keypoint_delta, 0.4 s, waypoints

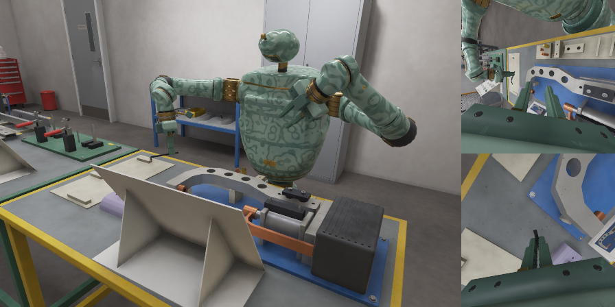R -218 400 1052, 10 99 -11, 36 -14 -92, 6. L 170 220 864, -50 71 51, 49 71 -51, 28. Base. Camera 545, 1 36 93, 100 -2 0

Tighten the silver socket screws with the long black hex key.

R524421497523494462534489485 L500500500 B500500500
